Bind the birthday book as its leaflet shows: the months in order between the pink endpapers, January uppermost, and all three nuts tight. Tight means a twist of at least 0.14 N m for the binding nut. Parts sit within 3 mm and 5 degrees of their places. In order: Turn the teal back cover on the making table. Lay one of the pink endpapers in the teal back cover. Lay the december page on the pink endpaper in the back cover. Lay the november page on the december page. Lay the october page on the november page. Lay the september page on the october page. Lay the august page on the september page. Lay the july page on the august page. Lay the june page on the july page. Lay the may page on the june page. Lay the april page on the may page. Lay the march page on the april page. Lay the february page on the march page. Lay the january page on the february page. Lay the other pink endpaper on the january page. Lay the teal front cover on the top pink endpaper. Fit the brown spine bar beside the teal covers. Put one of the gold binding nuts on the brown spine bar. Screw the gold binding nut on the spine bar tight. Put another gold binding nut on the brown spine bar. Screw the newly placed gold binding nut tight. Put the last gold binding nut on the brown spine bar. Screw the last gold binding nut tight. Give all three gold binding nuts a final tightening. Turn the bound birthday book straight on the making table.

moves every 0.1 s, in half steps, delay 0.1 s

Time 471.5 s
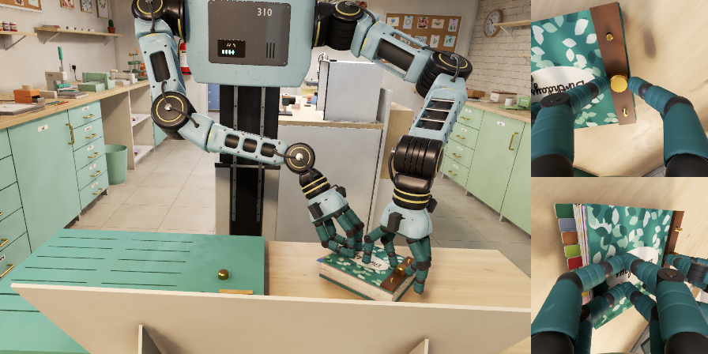C520 R550599420551577462562436454000t518500627i519507632m481508633r481501628e449540460 L568596399500600500556500417016t518515632i519483632m481444631r481556631e600511462

L493498519500610500500
L498498520500608500500
L502498518500608500500
L503500518500608500500
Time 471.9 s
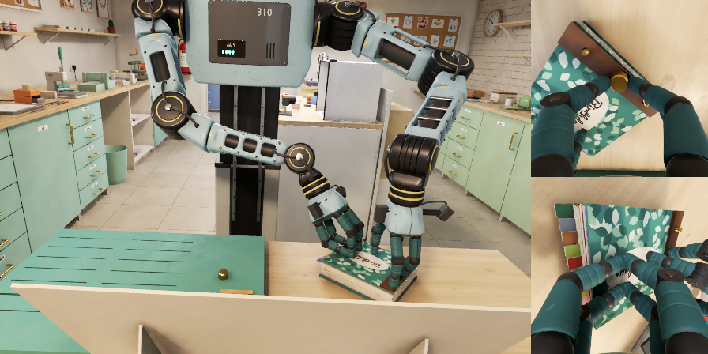C520 R550599420551577462562436454000t518500627i519507632m481508633r481501628e449540460 L566596402499600500496500400016t518516632i519483632m481444631r481556631e601510463

L505500517500610500500
L509498516500610500500
L511498515500610500500
L512498513500610500500
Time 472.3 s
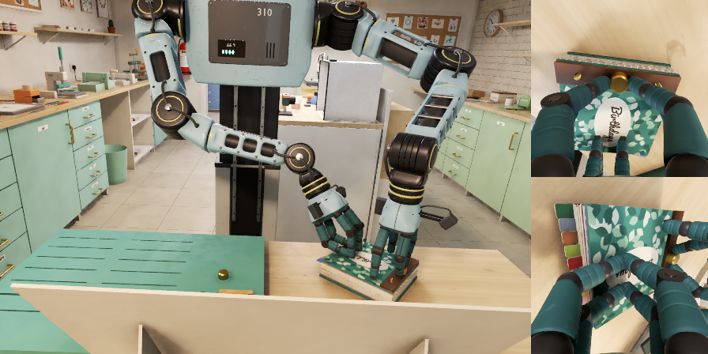C520 R550599420551577462562436454000t518500627i519507632m481508633r481501628e449540460 L567596404499600500438500421016t518515632i519483632m481444631r481556631e603509464

L514498510500610500500
L516498510500608500500
L515498508500608500500e506486500
L518500503500608500500
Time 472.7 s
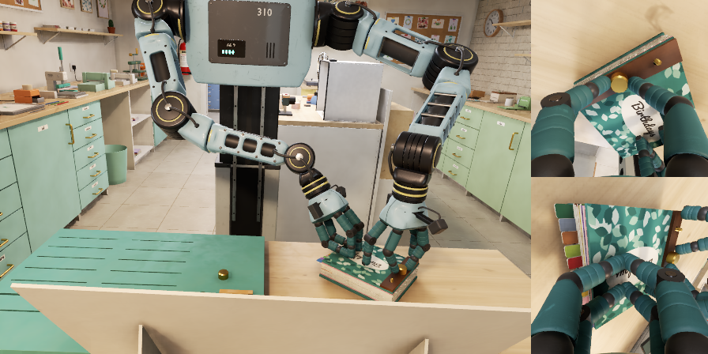C520 R550599420551577462562436454000t518500627i519507632m481508633r481501628e449540460 L570596406500600501404500473016t518516633i519483632m481444631r481556631e604507466

L518498498500610500500
L517498495500610500500
L515498493500610500500
L514498491500610500500
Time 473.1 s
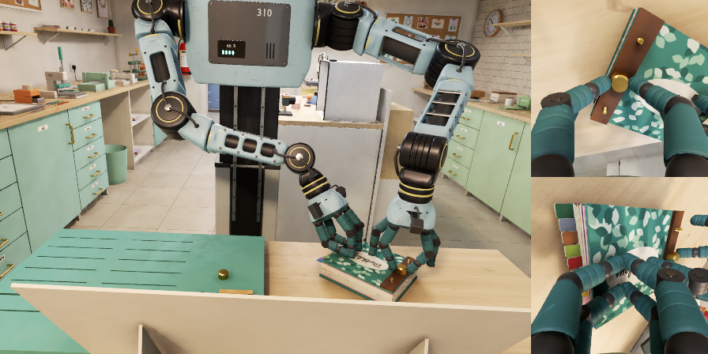C520 R550599420551577462562436454000t518500627i519507632m481508633r481501628e449540460 L572596406500600501406499535016t518516633i519484632m481444631r481556631e605505466

L511498488500610500500t501497498i500503499
L510498484500608500500t501495496i500505499
L508498485500608500500t501493495i500507498
L506498486500608500500t501491495i500509498
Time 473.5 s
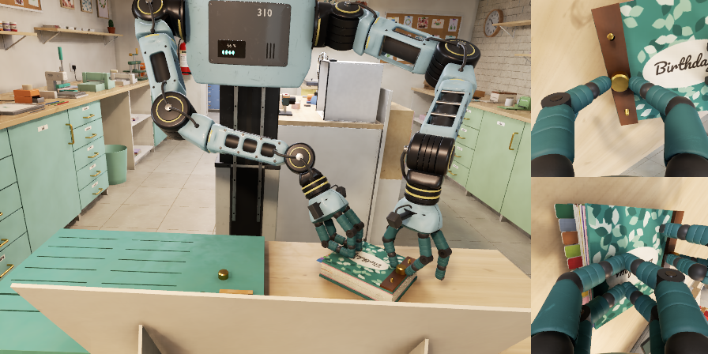C520 R550599420551577462562436454000t518500627i519507632m481508633r481501628e449540460 L575596405500600501438499579016t519516632i519484632m481444631r481556631e604505465

L502498487500600500500t500489495i500510497
L500498487498588501500t499488497i500511496
L497500490497570499500
L498502492499554498500
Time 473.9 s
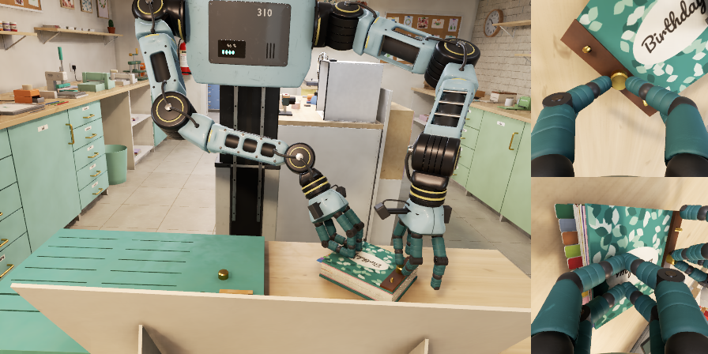C520 R550599420551577462562436454000t518500627i519507632m481508633r481501628e449540460 L576596402500600501499499600012t519513629i519484632m481444631r481556631e603505463

L496504495499534498500
Lt500504503i500502499
Lt499507504i500502499
Lt499508504i500503499
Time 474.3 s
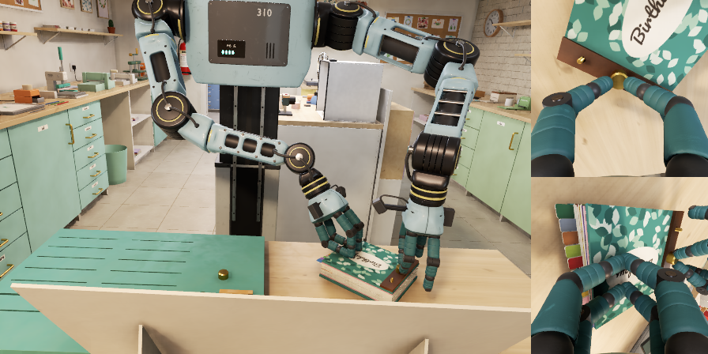C520 R550599420551577462562436454000t518500627i519507632m481508633r481501628e450540460 L576595401501600500524500597011t519512630i519485631m481444631r481556631e603505463

Li500504499
Lt500499499i500505499
Lt501504497i500493500
L499500504500500500500t501506496i500494499
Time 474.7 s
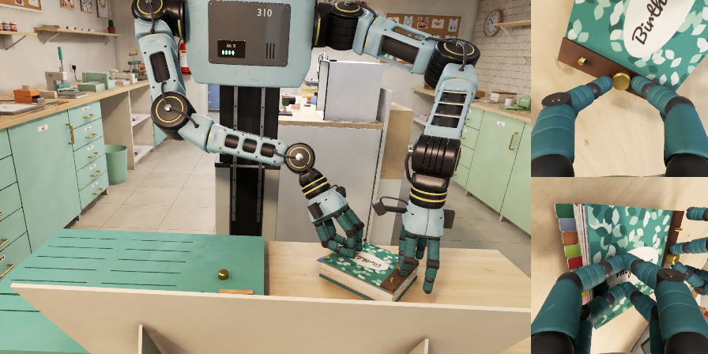C520 R550599420551577462562436454000t518500627i519507632m481508633r481501628e449540460 L576596401501600500524500597018t518519634i519485631m481444631r481556631e603505462

Lt501503498
Li500495500
Lt500498501i500498501
hold
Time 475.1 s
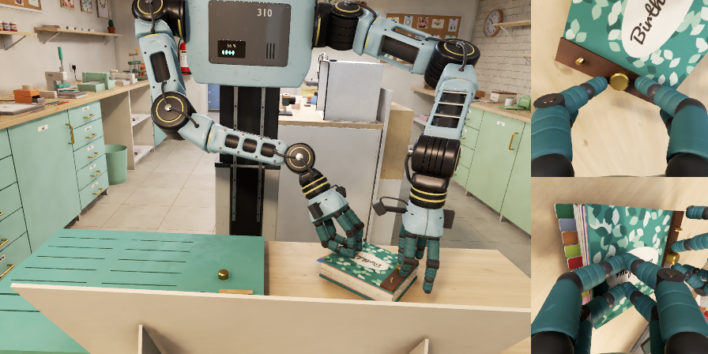C520 R550599420551577462562436454000t518500627i519507632m481508633r481501628e449540460 L576596401501600500524500597027t519523630i519479630m481444631r481556631e603505463

Li500501500
Li500501500
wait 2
L499498503500488500500
L499498504500474500500
L499498509500456500500
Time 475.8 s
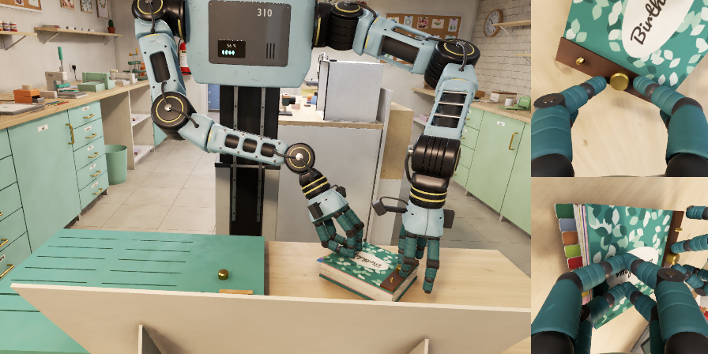C520 R550599420551577462562436454000t518500627i519507632m481508633r481501628e449540460 L576596401501600500523500597026t519521631i519479631m481444631r481556631e603505463

L499498511500442500500e503494501
L498496513500428500500
L496496514500416500500
L493498517500408500500
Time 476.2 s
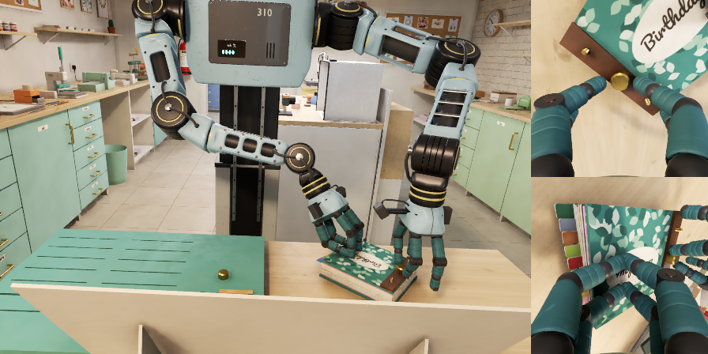C520 R550599420551577462562436454000t518500627i519507632m481508633r481501628e449540460 L576596402501600500493500600026t519521631i519479631m481444631r481556631e604504463

L493500517500406500500
L490500516500404500500
L492500515500406500500
L491502511500414500500
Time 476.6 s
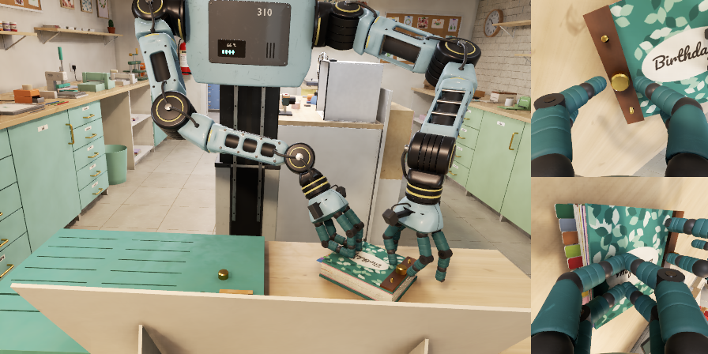C520 R550599420551577462562436454000t518500627i519507632m481508633r481501628e449540460 L575596404500600501449500586026t519521631i519479631m481444631r481556631e605504465

L490502509500424500500
L490502507500438500500
L491500505500452500500
L495502504500470500500
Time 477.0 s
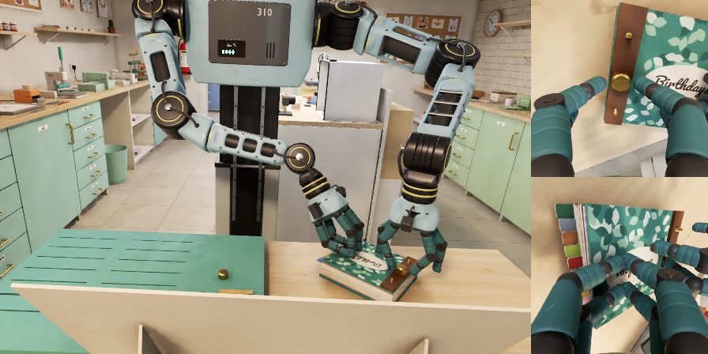C520 R550599420551577462562436454000t518500627i519507632m481508633r481501628e449540460 L574596406500600501415500553026t519521631i519479631m481444631r481556631e605505466

L496504501
L498506501
L498506501
hold
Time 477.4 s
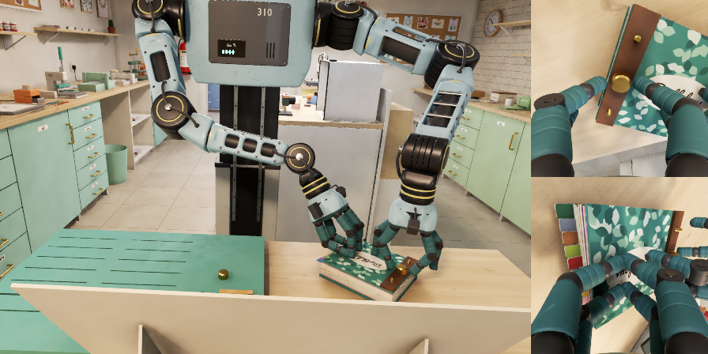C520 R550599420551577462562436454000t518500627i519507632m481508633r481501628e449540460 L573597406500600501407499537026t519521631i519479631m481444631r481556631e604506466

hold
hold
L499498503
L499496504
hold
